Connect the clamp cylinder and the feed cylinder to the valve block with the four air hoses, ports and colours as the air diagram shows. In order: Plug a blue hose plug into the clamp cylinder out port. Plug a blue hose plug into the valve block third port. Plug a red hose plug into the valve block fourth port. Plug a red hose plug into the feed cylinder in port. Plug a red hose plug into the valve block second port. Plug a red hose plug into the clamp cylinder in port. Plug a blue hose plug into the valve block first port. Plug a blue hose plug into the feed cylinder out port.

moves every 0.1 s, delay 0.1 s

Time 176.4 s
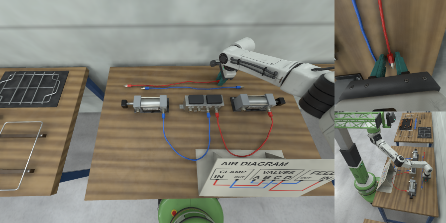C569 R578656356499600501495499600029e593561279 E500569

hold
hold
hold
hold
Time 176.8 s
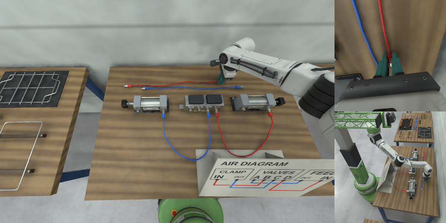C569 R578656356500600501495499600013e593561279 E500569

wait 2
R500496500
R500491500
R500484500
R499477500
R498468499
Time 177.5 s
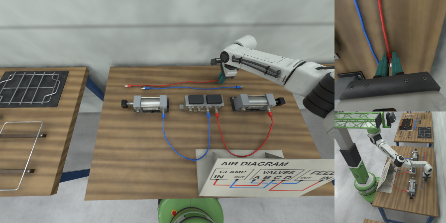C569 R578653356500600501495499600013e595559279 E500569

R497461498500499500500e517477498
R494461494500495500500
R490463490499490500500
R485466484499488500500
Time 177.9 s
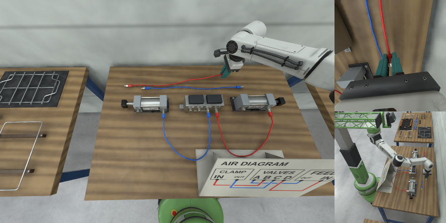C569 R576638355500600501492499600013e602551277 E500569

R482468480499487500500e516479493
R479472477500487501500
R478475475500487501500
R476479473499487500500
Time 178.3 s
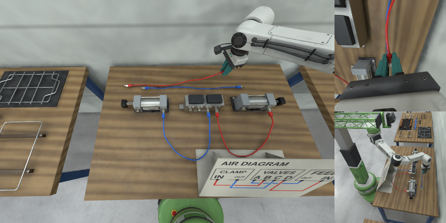C569 R569624348500600501474499597013e609542274 E500569

R476482472499487500500e508486495
R477487471499486500500
R479491471500485500500
R480496472500484500500
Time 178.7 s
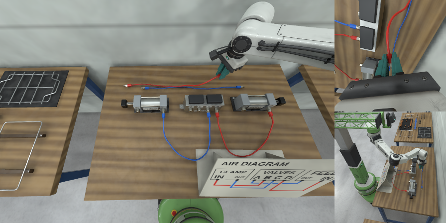C569 R559617336500600501456499590013e613537272 E500569

R482499474499484500500
R483500475499484500500e502496498
R482500476500484501500
R483500476500483501500
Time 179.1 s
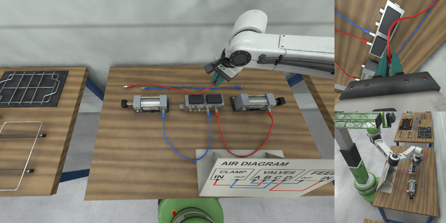C569 R551616325500600500436500577013e614536270 E500569

R484502477499483500500
R485501477499484500500
R486500476500484500500e500496501
R487500475500484500500
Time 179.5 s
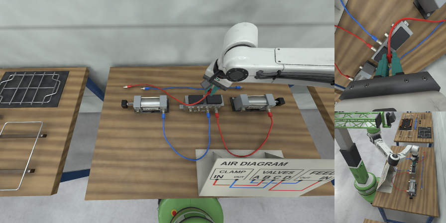C569 R544617315499600500420500559013e614537270 E500569

R486501475500484500500
R486502476500484500500
R487502475499483500500
R488502476499483500500
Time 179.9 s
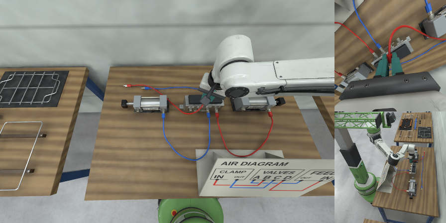C569 R538617305500600500408500539013e614536270 E500569

R489502477500484500500e498498503
R492502480500486501500
R494502485500489500500
R496502490500493500500
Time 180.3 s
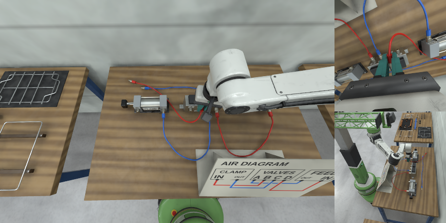C569 R534618295499600500401499517013e613535271 E500569

R497501494500496500500
R500500497499498500500
hold
R500500500500500500500
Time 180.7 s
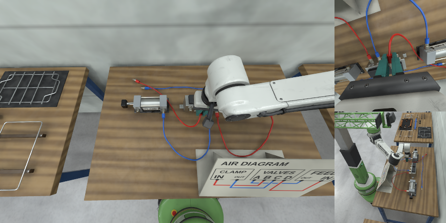C569 R533619292499600500400499509013e613536272 E500569

hold
hold
hold
R500502499
R501505499500499500500
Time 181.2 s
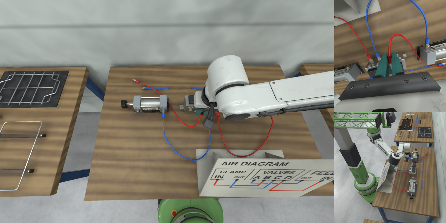C569 R533619292499600500400499509013e613536272 E500569

R502510498
R503515498500498500500
R505521497500497500500
R506526496500496500500e501513495
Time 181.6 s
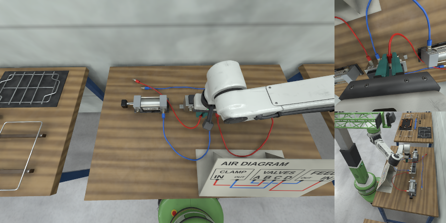C569 R533623292499600500400500508013e613539271 E500569

R505528495500496500500
R504527495501496500500
R504524496501497500500
R504519497500498500500
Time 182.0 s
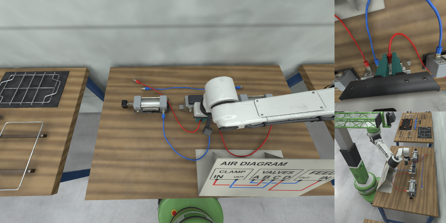C569 R536635290500600500400500502013e613546269 E500569

R503513498500498500500
R502508498
hold
R500501500
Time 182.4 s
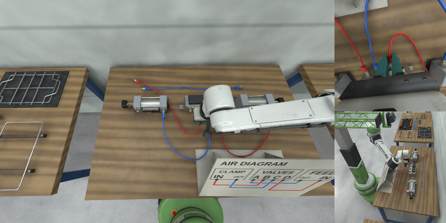C569 R537642289499600500400499499013e613550267 E500569

hold
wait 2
R501501500
R503503500
R505506501e501499500
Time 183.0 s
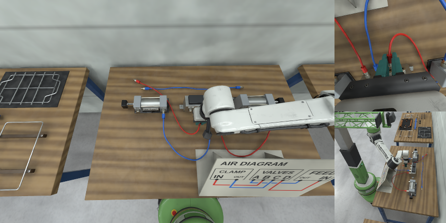C569 R537642289499600500400499499013e613550267 E500569

R506508503
R506509506
R505510508
R503508510
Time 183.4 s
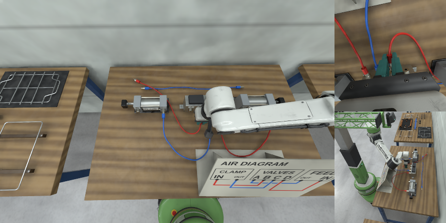C569 R539645290499600500400499499013e614550267 E500569

R501504510
R500500508
R499499505
hold
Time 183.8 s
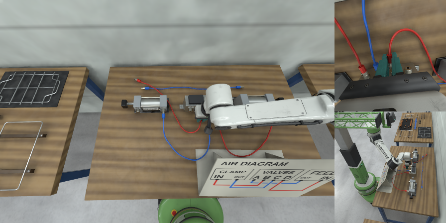C569 R540647294499600500400499499013e613551267 E500569

hold
hold
R500500500
R500500502
R500500503
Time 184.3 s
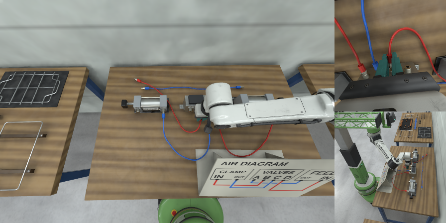C569 R540647295499600500400499499013e612551268 E500569

R500499503
R500499503
R500500503
R500500503
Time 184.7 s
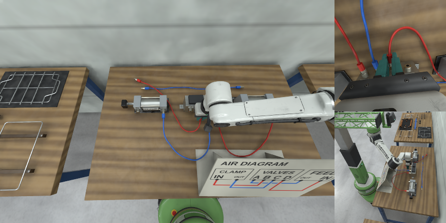C569 R540647296499600500400499499013e612551268 E500569

R501499503
hold
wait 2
R501499503
R501500503
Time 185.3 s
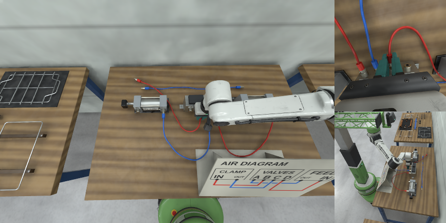C569 R540647297499600500400499499013e612551269 E500569

hold
R500499503
hold
R500499503
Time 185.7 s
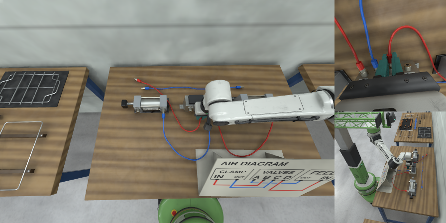C569 R540647297499600500400499499013e611551269 E500569

hold
R501499503
R501499503
R501499504
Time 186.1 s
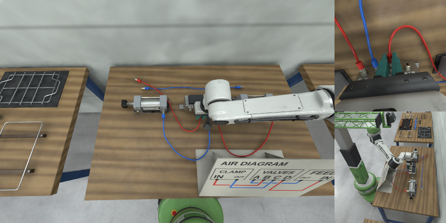C569 R540647298499600499400499499013e611551269 E500569

R500499505
R500499505
R500499506
R501499507
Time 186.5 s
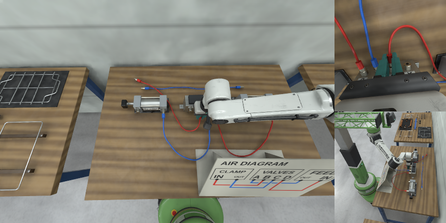C569 R539647298500600499400500499013e611550269 E500569

R501499507
R501499508
R500499509
R500499509
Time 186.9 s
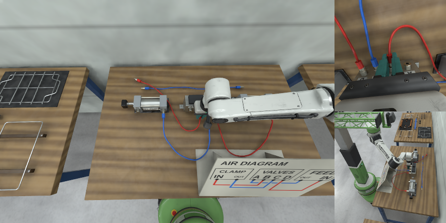C569 R540647299499600498400499499013e611550270 E500569

R500499508
R501499508
R501499508
R501499509
R501499510
hold
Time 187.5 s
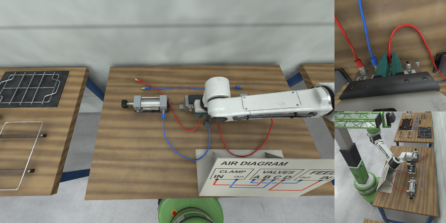C569 R540647299499600498400499499013e610550270 E500569

R501498511
hold
R500500500500500500500
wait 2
R500500501
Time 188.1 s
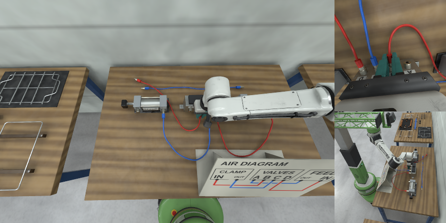C569 R539647299499600498400499499013e611550270 E500569

hold
hold
hold
R500500500
hold
hold
hold
R500500499
hold
hold
R499500498
hold
hold
R500500497
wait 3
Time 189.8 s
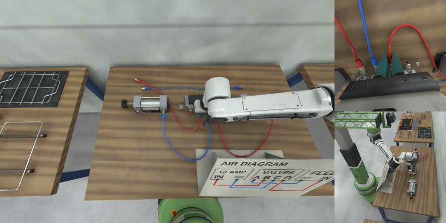C569 R540647299499600499400499499013e611551269 E500569

R500499500500500500500
hold
hold
hold
R500500499500500500514
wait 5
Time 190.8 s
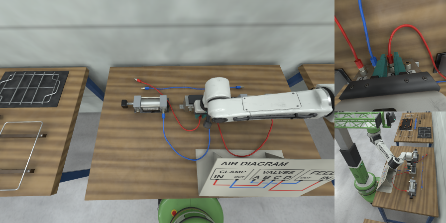C569 R540647299499600499400499499027e611551269 E500569

R500499501
hold
hold
hold
R500497498
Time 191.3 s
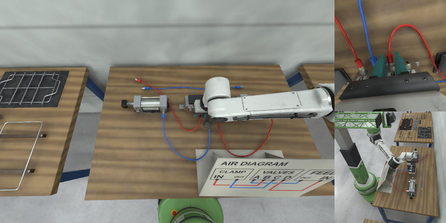C569 R540647299499600499400499499027e611551269 E500569

R500493496499500500500
R500486496
R500480497
R500473499500498500500
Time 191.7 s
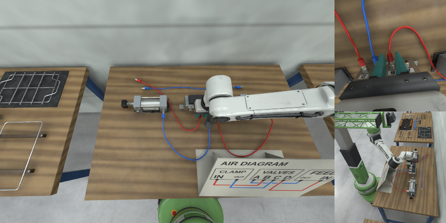C569 R540643298499600498400499499027e612549269 E500569

R498468502500494500500e502475505
R495468506500490500500
R493471511500487500500
R489474517500486500500
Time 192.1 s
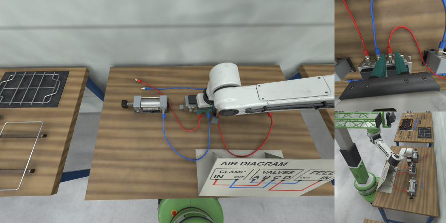C569 R538631300499600498401499489027e613540271 E500569

R487475522501486500500e485476517
R484478525501486500500
R484482525500487500500
R485487522500489500500
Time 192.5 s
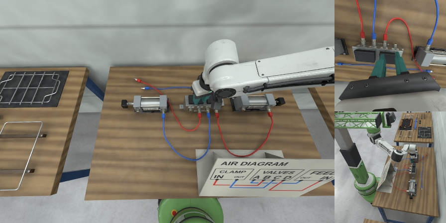C569 R533621309500600499405500469027e607530277 E500569

R488491518500492500500
R493494513500495500500
R496496509500497500500
R498498504
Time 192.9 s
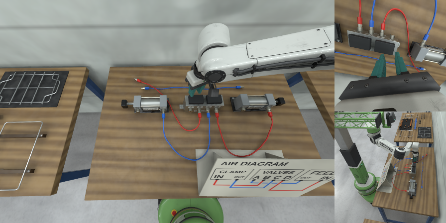C569 R528617316500600499409499459027e601527282 E500569

hold
R500499500
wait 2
B500503500
B501512500
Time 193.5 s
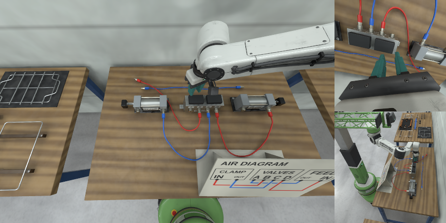C569 R528617317500600499409499458027e601527283 E500569

B502524500
B503536500
B503545500
B504550500
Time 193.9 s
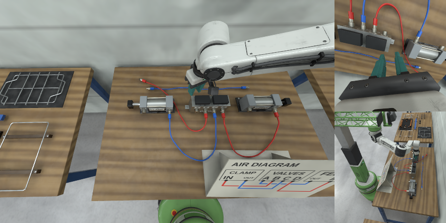C569 R528617317500600499409499458027e600527283 E500569

B504554500
B504555500
B504551500
R501500500 B504544500
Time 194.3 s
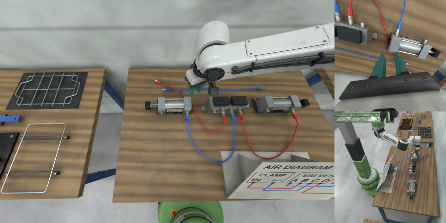C569 R528617317500600499409499458027e601527283 E500569

B503535500
B501524501
B501511501
hold
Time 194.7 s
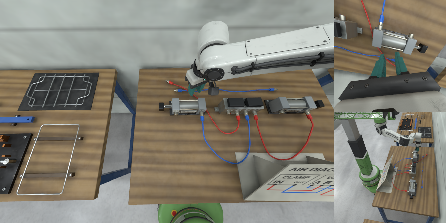C569 R528617317500600499409500458027e601527283 E500569

hold
hold
hold
hold
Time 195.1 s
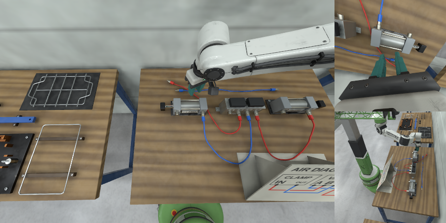C569 R528617317500600499409499458027e601527283 E500569

hold
hold
R498500503500499500500
R495500506500497500500
R491500512500494500500
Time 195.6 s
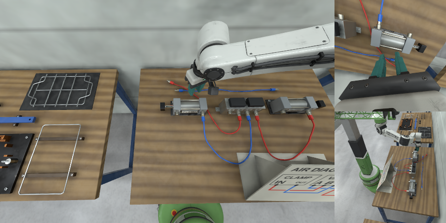C569 R528617317500600499409499458027e600527283 E500569

R487500518500491500505
R483501525500488500500
R479502530501485500500
R478505531501484500500e470504515
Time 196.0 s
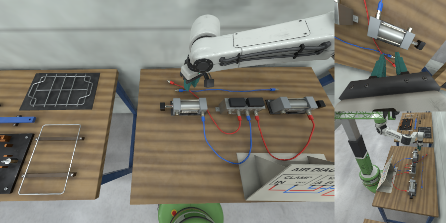C569 R523617324500600499415499447027e594528287 E500569

R479508530501484501500
R481509529500484501497
R483511528500483500500
R485511528501483500507
